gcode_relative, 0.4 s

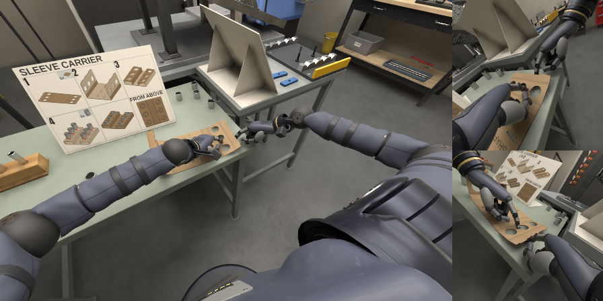R 480 -339 -2, 2 31 -95, 91 39 14, 0, tips 33 78 95, 27 109 121, 6 41 64, -10 37 59, -22 37 54. L 501 -193 2, -1 -26 -96, -73 66 -17, 0, tips 33 -78 95, 29 -112 121, 5 -40 64, -10 -38 59, -22 -37 55. Base. Camera 116 -36 533, 56 -31 -77, -48 -88 0

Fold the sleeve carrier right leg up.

T1 G91 G1 X0.5 Y6.5 Z0.2 A-0.1 B0.0 C-0.2 S0.0
T1 M100 (index) -0.1 -1.6 0.9
T2 G91 G1 X-0.2 Y-0.4 Z-15.7 A-0.1 B-0.1 C-0.1 S0.0
T2 M100 (index) 0.3 1.0 -0.3
